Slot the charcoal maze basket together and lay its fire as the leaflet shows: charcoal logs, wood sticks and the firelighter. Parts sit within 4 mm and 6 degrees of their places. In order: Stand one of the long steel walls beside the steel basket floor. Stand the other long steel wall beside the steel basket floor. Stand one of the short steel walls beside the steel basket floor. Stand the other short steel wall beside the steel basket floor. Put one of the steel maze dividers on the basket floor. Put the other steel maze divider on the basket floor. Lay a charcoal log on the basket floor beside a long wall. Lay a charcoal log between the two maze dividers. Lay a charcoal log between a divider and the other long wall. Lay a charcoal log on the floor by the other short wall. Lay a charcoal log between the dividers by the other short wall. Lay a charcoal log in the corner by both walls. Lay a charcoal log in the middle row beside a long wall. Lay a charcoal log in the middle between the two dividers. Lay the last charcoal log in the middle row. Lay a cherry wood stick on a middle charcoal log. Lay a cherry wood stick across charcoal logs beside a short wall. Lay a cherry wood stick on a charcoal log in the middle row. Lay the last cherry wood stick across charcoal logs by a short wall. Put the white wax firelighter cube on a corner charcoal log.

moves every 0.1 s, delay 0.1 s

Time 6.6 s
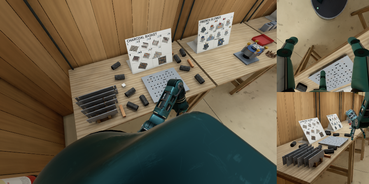C559 R563683318500600500433500574148t500416653i573542653m427542653e518637275

hold
R501499498
R503498495
R507495490500499500500
R511491485500498500500
R515487478500497500500
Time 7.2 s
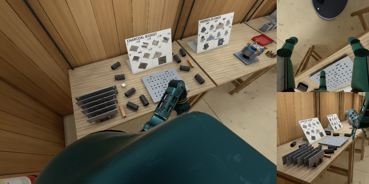C559 R566681314500600500432500573148t500416653i573542653m427542653e518637273

R519484471500496500500
R521482468500495500500
R522481467500495500500
R522480467500496500500
R522480466499496500500
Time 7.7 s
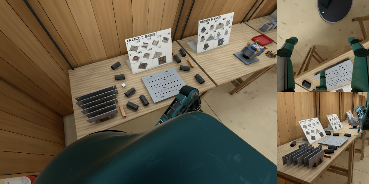C559 R577671298500600501427499568148t500416653i573542653m427542653e521639266

R523481466499496499500
R523481466500496499500
R522480466500495500500
R523480466499495500500
R523481467499496500500
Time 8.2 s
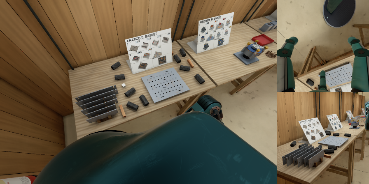C559 R588661280500600500421499561148t500416653i573542653m427542653e528639260

R523481468500496500500
R520483471500496499500
R516485476500497499500
R511490483500498500500
R507494489
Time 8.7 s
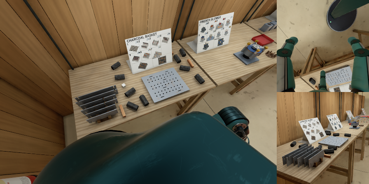C559 R598653266500600501418499557148t500416653i573542653m427542653e535636256

R504497494
hold
hold
hold
B500500502
B500500506
